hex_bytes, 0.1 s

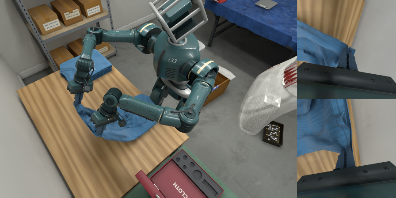R -358 765 560, -32 88 -36, -67 -48 -57, 4. L -221 765 395, -39 88 -27, -66 -47 -58, 3. Base. Camera 1871, 0 80 60, 100 0 0

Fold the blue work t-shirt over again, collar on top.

8028037F0800800800FD08008067F47F6808804FC8800800800
